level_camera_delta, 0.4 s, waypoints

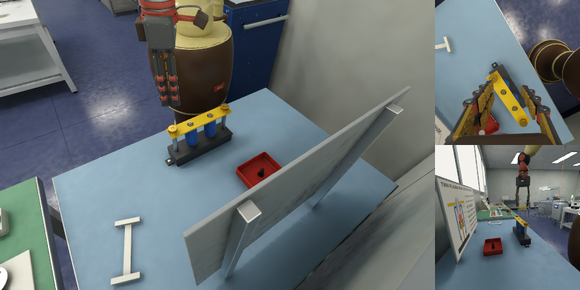R -105 327 451, 0 100 -1, -9 1 100, 56. Camera 1377, 3 76 64, 100 -4 0

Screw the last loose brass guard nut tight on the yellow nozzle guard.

R501474547501469500523
